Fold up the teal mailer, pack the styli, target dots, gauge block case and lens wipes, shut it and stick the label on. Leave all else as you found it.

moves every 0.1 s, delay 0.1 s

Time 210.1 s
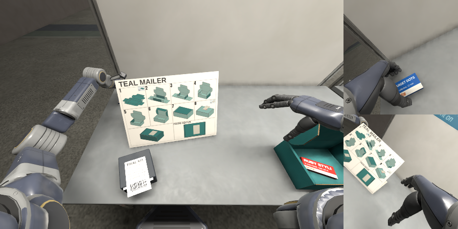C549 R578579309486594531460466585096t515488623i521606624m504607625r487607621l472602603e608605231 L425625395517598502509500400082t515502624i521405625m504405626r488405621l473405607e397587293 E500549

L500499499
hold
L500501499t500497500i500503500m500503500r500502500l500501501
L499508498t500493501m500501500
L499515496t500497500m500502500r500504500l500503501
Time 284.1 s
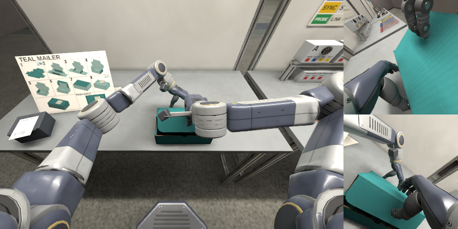C549 R512596330500597526500474597056t515507624i521577626m504578625r487575621l473578609e590548299 L508623362501598479400500496095t516508623i521403627m504393626r487393622l472396602e437578312 E500549

Li502498499
hold
Li502499500
Li502500500
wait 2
Li501500500
hold
Li501501501
hold
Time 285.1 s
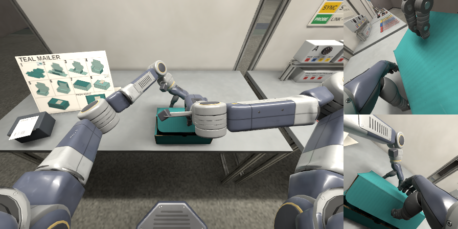C549 R512596330500597526500474597056t515507624i521577626m504578625r487575621l473578609e590548299 L508623362501598479400500496096t516508623i521402626m504393626r487393622l472396602e437578312 E500549

Li501502501
Li501501500
hold
Li502499500
Li502499500
hold
Li502499499
Li502498499
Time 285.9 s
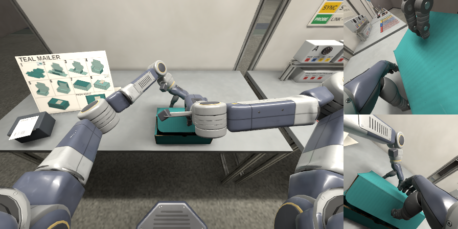C549 R512596330500597526500474597056t515507624i521577626m504578625r487575621l473578609e590548299 L508623362501598479400500496096t516509623i521402626m504393626r487393622l472396602e437578312 E500549

hold
Li501500500
hold
Li501501501
R500501501 Li501501501
R500502504499500500500 Li502500500
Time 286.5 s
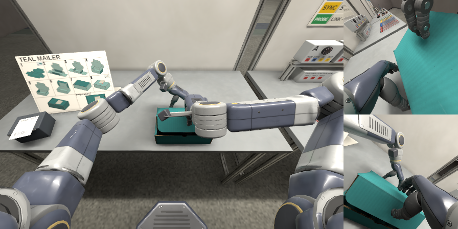C549 R512596330500597526500474597056t515507624i521577626m504578625r487575621l473578609e590548299 L508623362501598479400500496096t516508623i521402626m504393626r487393622l472396602e437578312 E500549

R500504507498499500500
R500504508501500500500 Li502499500
R500504507505500500500
R500503505505500500500
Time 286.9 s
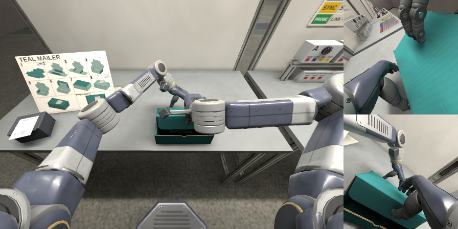C549 R512597333500597526500474597057t515506624i521577626m504578625r487575621l473578609e590549299 L508623362501598479400500496096t516508623i521402626m504393626r487393622l472396602e437578312 E500549

Rt500509500
Rt500510500i500499499m500499499 Li502499499
Rt501511500i500498499 Li502498499
Rt501512500 Li502497499
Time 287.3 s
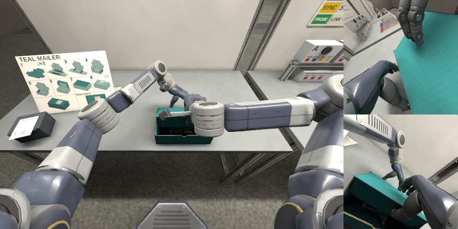C549 R512598333499596528499472596055t515507624i521576625m504578625r487575621l473578609e590550300 L508623362501598479400500496096t516508623i521402626m504393626r487393622l472396602e437578312 E500549

Rt501513500i500498500m500499500 Li501499500
Rt501517499i500494500m500495500r500496500l500496500
Rt501517499i500494500m500494500l500495500
Rt501516498i500492499m500493500r500494500l500494500 Li502499500
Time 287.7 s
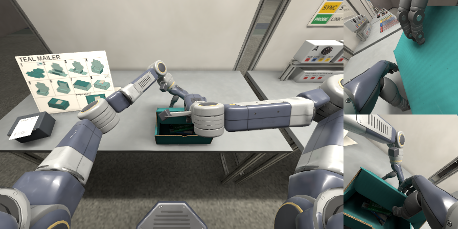C549 R512598334499596529499471596043t515515624i521572625m504574624r487573621l473575609e590550299 L508623362501598479400500496096t516508623i521402626m504393626r487393622l472396602e437578312 E500549

Rt499500500i500506501m500504501r500505500l500505500
Ri500507501m500506501
Rt499498500i501508500m500507500
Ri500502500m500502500
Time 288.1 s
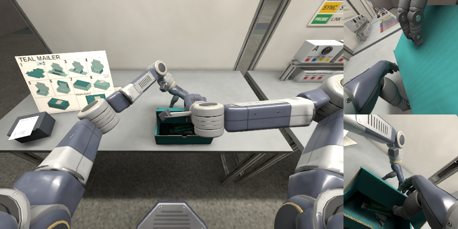C549 R512598334499596529499471596048t515515624i521577626m504577625r487576621l473578609e590550299 L508623362501598479400500496096t516508623i521402626m504393626r487393622l472396602e437578312 E500549

Ri500499500m500499500
Rt500503500 Li501500500
Rt500504500
hold
Rt500505500
hold
Rt500506500
hold
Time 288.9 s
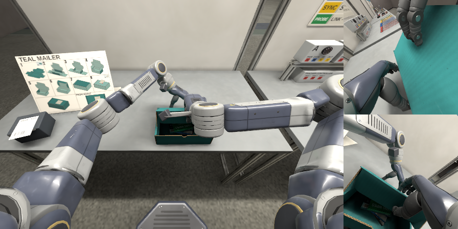C549 R512598334499596529499471596048t515514624i521577626m504577625r487577621l473579609e590550299 L508623362501598479400500496096t516508623i521402626m504393626r487393622l472396602e437578312 E500549

Rt500506500
hold
Li500499500
Rt500505499
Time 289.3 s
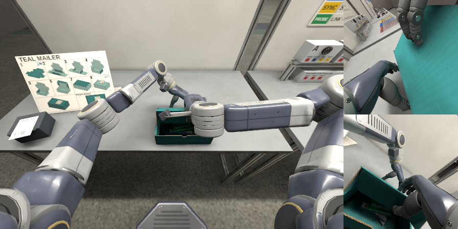C549 R512598334499596529499471596046t515516625i521577626m504577625r487577621l473579609e590550299 L508623362501598479400500496096t516508623i521402626m504393626r487393622l472396602e437578312 E500549

Rt500505499
Li501500500
hold
Li501499500
hold
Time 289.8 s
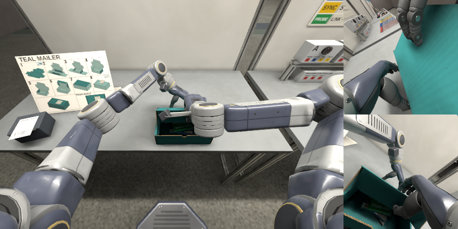C549 R512598334499596529499471596045t515517624i521577626m504577625r487577621l473579609e590550299 L508623362501598479400500496096t516508623i520402626m504393626r487393622l472396602e437578312 E500549

Li501498499
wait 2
Rt500503500
Li501500501
Li501501501
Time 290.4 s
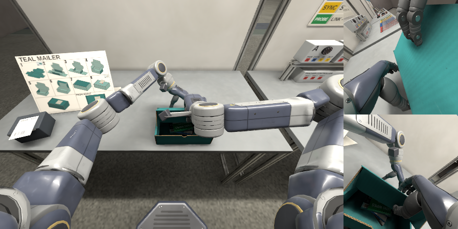C549 R512598334499596529499471596045t515517624i521577626m504577625r487577621l473579609e590550299 L508623362501598479400500496096t516508623i520402626m504393626r487393622l472396602e437578312 E500549

Li501500500
Li502499499
Li502498499
Li502498499
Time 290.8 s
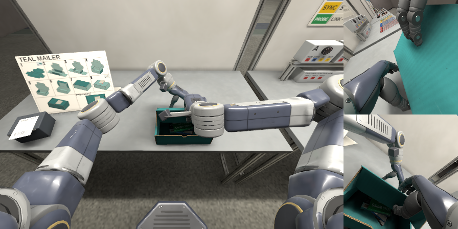C549 R512598334499596529499471596045t515517624i521577626m504577625r487577621l473579609e590550299 L508623362501598479400500496096t516509623i521402626m504393626r487393622l472396602e437578312 E500549

Li501499500
hold
Rt500503501 Li501500500
Li501501500
Rt500502500
Li501502501
Li501503501
hold
Li501501500
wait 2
Rt501504499 Li501502501
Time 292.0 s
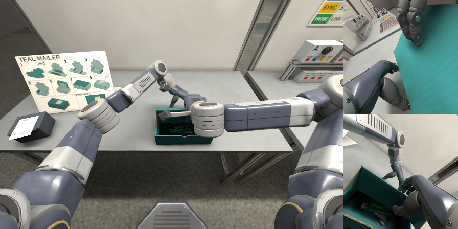C549 R512598334499596529500471596046t515516625i521577626m504577625r487577621l473579609e590550299 L508623362501598479400500496096t516509623i521403626m504393626r487393622l472396602e437578312 E500549

Li500503501
Li501502501
Li501501500
hold
Rt500503500 Li501500500
Li501500500
hold
hold
Li501500500
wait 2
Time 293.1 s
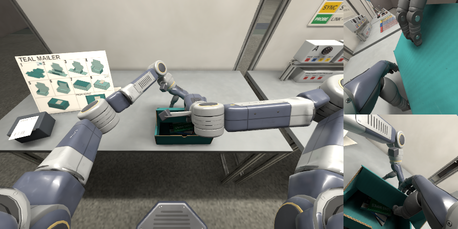C549 R512598334499596529500471596046t515517624i521577626m504577625r487577621l473579609e590550299 L508623362501598479400500496096t516509623i521402626m504393626r487393622l472396602e437578312 E500549

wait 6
R499504497501500499500 Li501501500
R499508494503500499500
R499510493506500500500t500503501e495504504
R499511492508500500500e494503505 Li501502501
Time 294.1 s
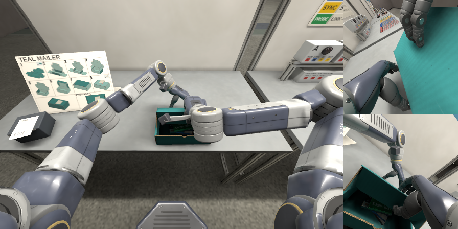C549 R512600333500595532499468595047t515516624i521578626m504577625r487577621l473579609e589551300 L508623362501598479400500496096t516509623i521403626m504393626r487393622l472396602e437578312 E500549

R499511492509500500500t500504500e492505506
R499511492509500500500
R499511493 Li501501500
R499511494500500500500i500498500 Li501500500
